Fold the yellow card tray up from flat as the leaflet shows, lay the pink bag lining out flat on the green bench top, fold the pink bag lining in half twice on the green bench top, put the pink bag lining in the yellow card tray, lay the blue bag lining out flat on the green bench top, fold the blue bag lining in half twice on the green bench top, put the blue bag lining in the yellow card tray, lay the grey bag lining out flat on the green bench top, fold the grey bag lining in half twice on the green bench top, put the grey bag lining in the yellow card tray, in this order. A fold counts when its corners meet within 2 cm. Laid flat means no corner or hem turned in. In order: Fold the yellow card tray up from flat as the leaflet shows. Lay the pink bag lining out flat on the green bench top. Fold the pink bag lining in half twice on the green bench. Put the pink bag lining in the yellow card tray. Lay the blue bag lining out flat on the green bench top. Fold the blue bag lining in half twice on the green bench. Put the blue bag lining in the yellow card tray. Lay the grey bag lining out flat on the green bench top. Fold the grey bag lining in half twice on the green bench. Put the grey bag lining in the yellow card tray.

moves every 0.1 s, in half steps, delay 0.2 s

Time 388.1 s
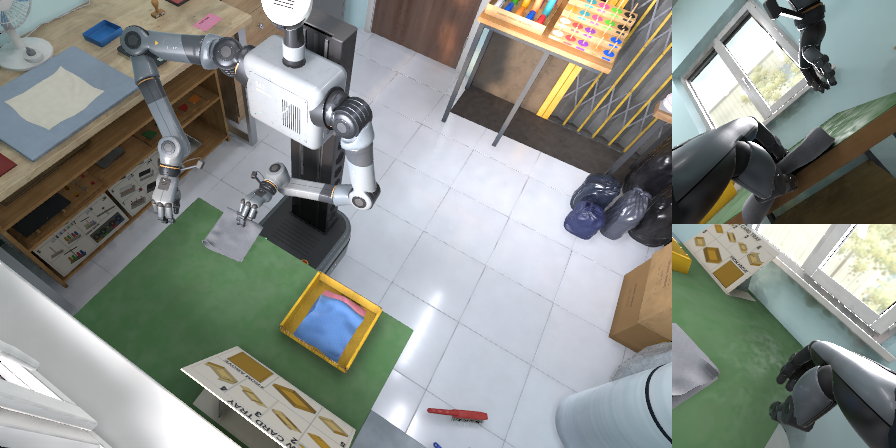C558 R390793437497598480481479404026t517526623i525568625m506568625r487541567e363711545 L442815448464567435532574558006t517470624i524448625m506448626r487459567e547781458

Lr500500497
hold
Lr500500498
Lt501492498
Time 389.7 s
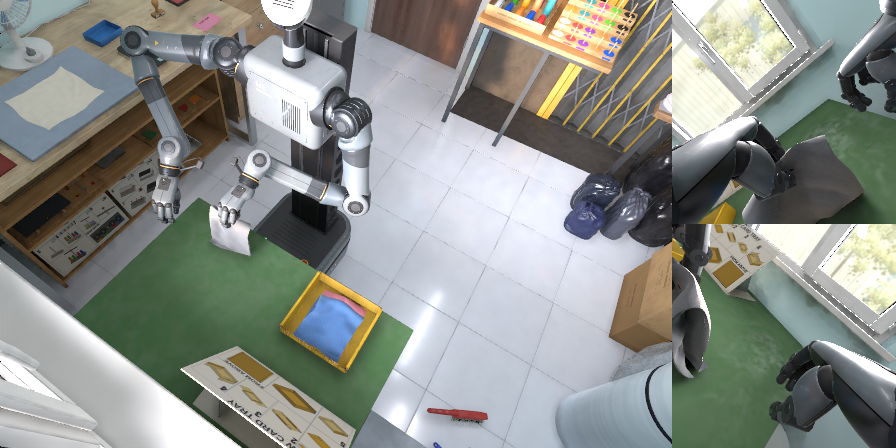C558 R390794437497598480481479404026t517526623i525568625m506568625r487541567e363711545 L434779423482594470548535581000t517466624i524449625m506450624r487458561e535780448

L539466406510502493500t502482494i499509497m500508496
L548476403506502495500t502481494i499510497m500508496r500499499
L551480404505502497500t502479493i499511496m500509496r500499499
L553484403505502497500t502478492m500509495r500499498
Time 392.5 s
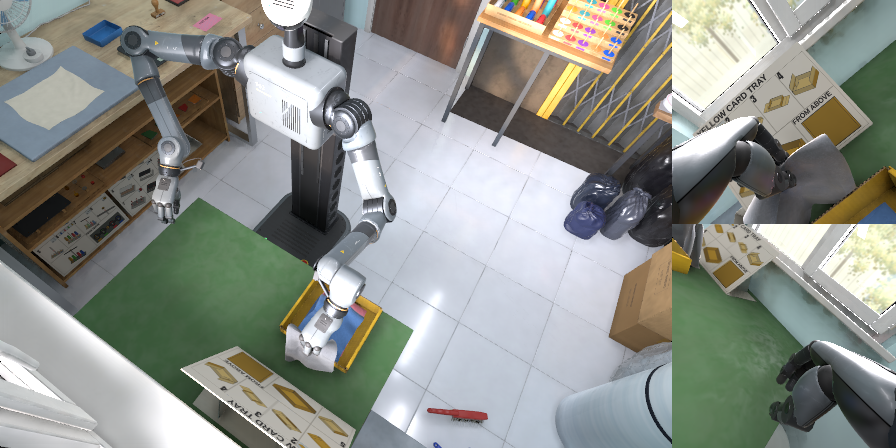C558 R390793437497598480481479404026t517526623i525568625m506568625r487541567e363711545 L506781332488598482556522580000t517467624i524450625m506451625r486457557e559768439

L540526565486500511500
L540526563487500511500
L541530562490500507500
L538530559494500505500
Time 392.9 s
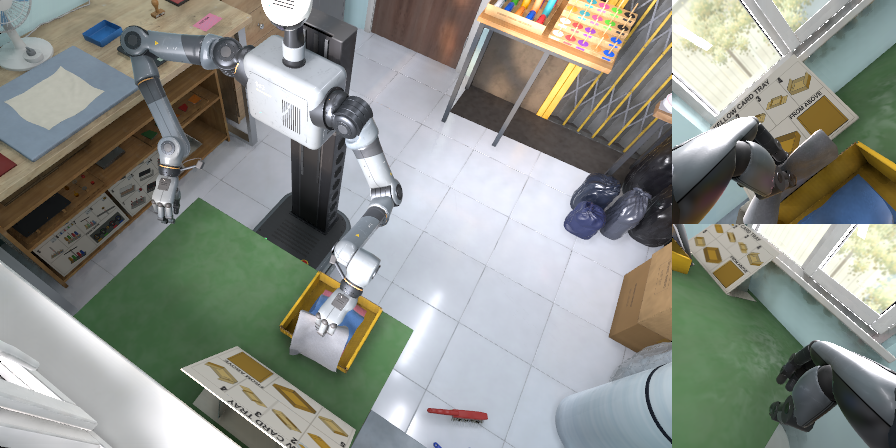C558 R390793437497598480481480404026t517526623i525568625m506568625r487541567e363711545 L514786345479593470554536576000t517467624i524450625m506451625r486457557e566774460

L536534556
L533536549
L527536542504502498500
L518540527508502494500
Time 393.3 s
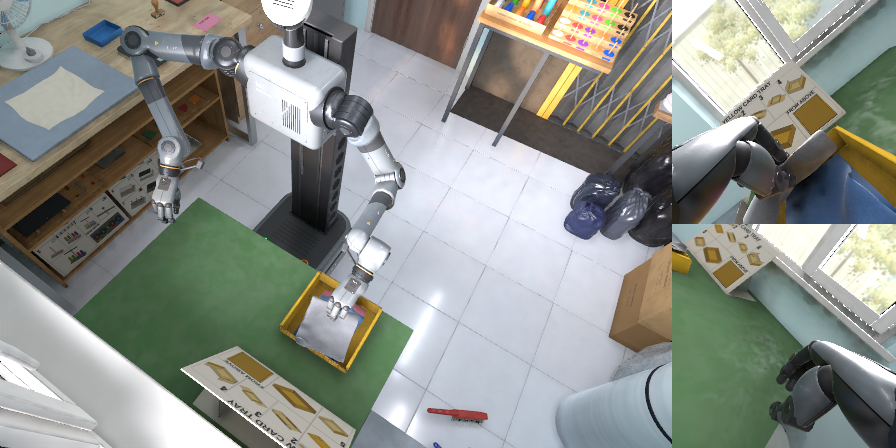C558 R390793437497598480481479404026t517526623i525568625m506568625r487541567e363711545 L523793359476591466552541574000t517467624i524450625m506451625r486457557e570773476

L510538515512500492500
L503524505508500494500
hold
L500500500502500499500
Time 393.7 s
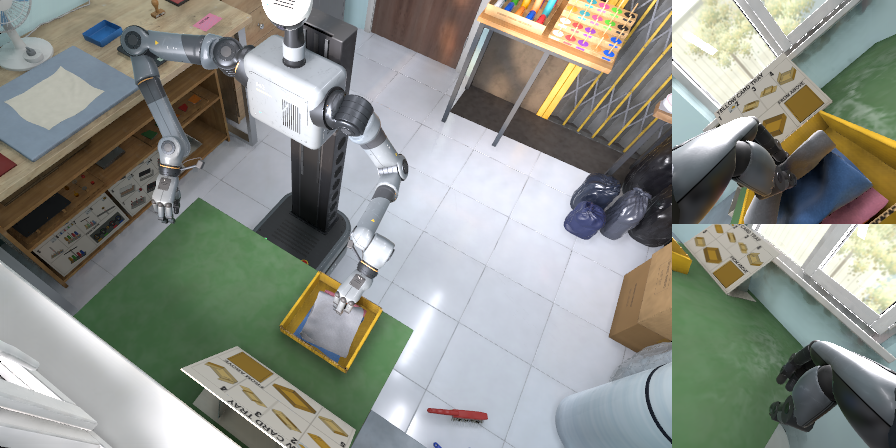C558 R390793437497598480481479404026t517526623i525568625m506568625r487541567e363711545 L526800363480594471554535576000t517467624i524450625m506451625r486457557e572772479

L500498500
hold
hold
hold
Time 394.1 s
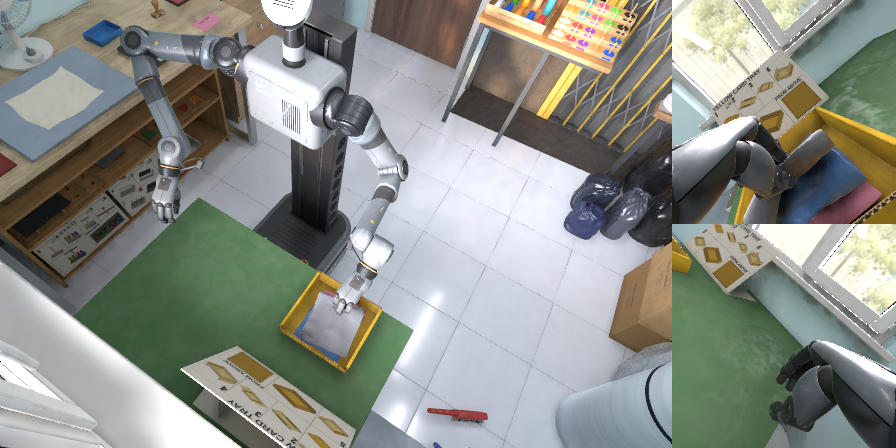C558 R390793437497598480481479404026t517526623i525568625m506568625r487541567e363711545 L526800363480594472555534577000t517467624i524450625m506451625r486457557e572772479

L500496500t502480493i499509497m500507496
L500494500t501492497i500497500m500496499r500501504
L500492500t500504499i501486500m500484500r500503507
L501486502t500508499i502483501m500483500r500501506
L502454508503500496500t500511500i502482499m500484500r500500506
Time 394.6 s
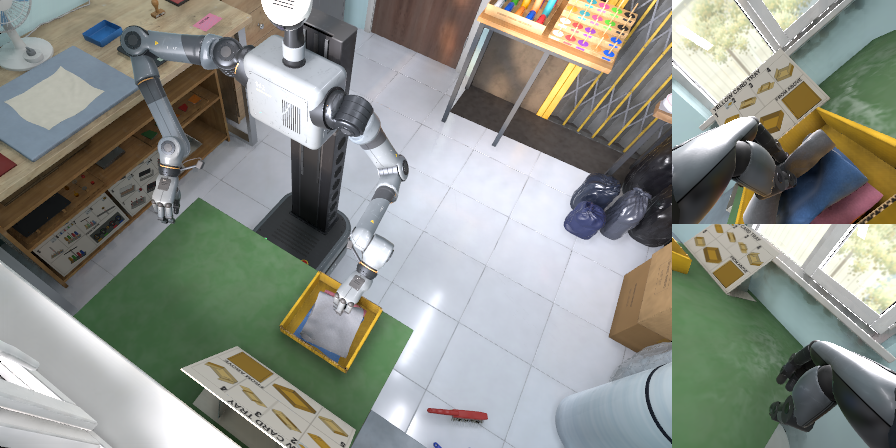C558 R390793437497598480481479404026t517526623i525568625m506568625r487541567e363711545 L526800363480594472555534577001t517466624i524450625m506448624r487458559e572772479

L499422516506500495500t500507500i501490499m500493500r500500504e514490487
L471420523508498494500t500502500i500497499
L439438530509498496500
L415458530507496496500
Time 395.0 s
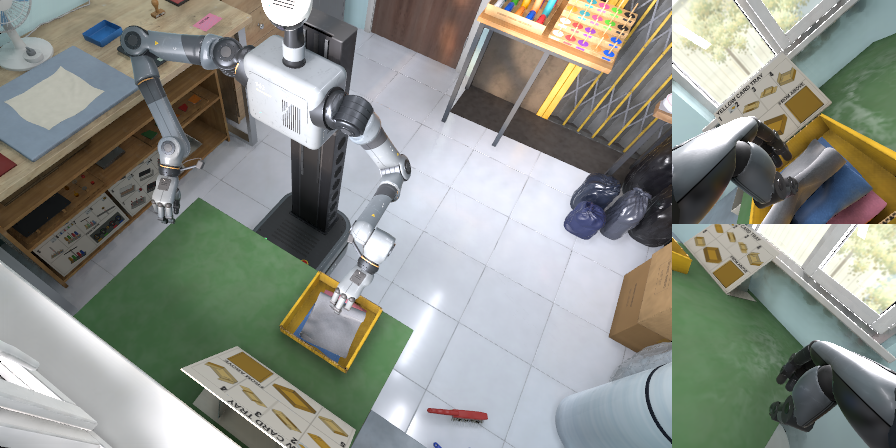C558 R390793437497598480481479404026t517526623i525568625m506568625r487541567e363711545 L526788365483595475555530578027t517475623i526431625m506432624r487459566e574771477

L406474530506496495500
L402480532506498495500
L405482533507498496500
L407486538505500497500
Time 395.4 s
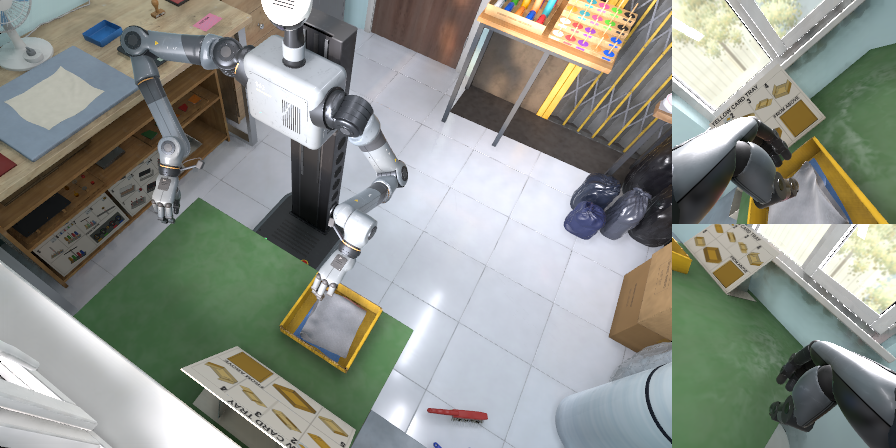C558 R390794437497598480481479404026t517526623i525568625m506568625r487541567e363711545 L507780372487597480554524580026t517475623i525432624m506432624r487460567e568774470

L409492546504504498500
L413500554504508498500
L414504557504510498500
L418506560502510499500
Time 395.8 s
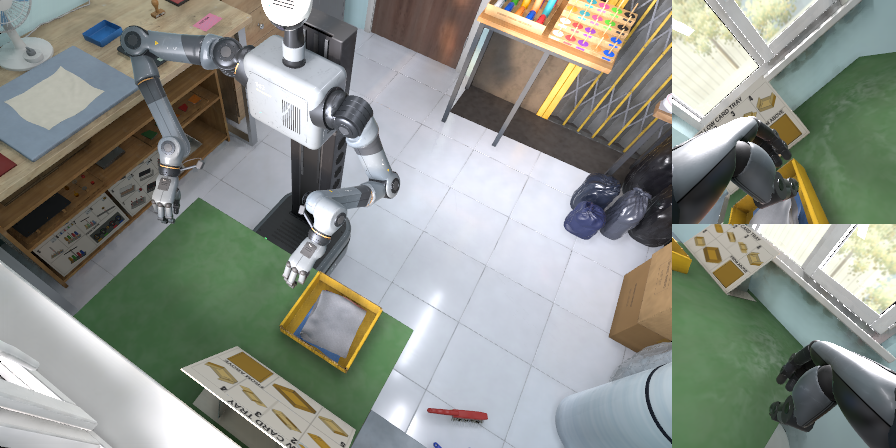C558 R390794437497598480481479404026t517526623i525568625m506568625r487541567e363711545 L488778381489598483556520581026t517475623i525432624m506432624r487460567e561777465

L418506560502510499500
L418508560502510499500
L422508556504510498500
L450504535
